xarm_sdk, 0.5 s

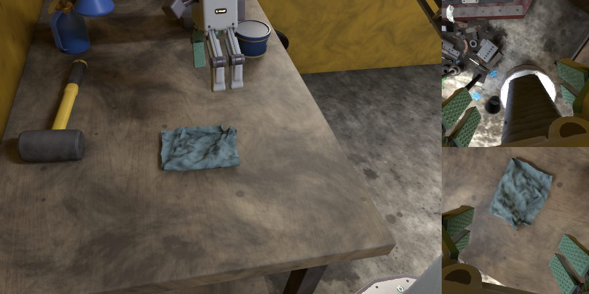R 141 -697 1035, 16 20 -97, -61 -75 -26, 111. L 507 -19 1051, 0 0 -100, 0 -100 0, 112. Camera 596 -398 1415, -60 -37 -72, -56 83 4
right.set_servo_cartesian([140.5, -697.2, 1034.5, -165.1, 0.1, -38.9])
right.set_gripper_position(846)
left.set_servo_cartesian([507.4, -19.1, 1050.9, -179.8, 0.1, 0.1])
left.set_gripper_position(850)

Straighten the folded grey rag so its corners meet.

right.set_servo_cartesian([150.1, -695.6, 995.1, -174.9, 1.2, -48.7])
right.set_gripper_position(287)
left.set_servo_cartesian([507.6, -18.3, 1050.8, -179.9, 0.1, 0.1])
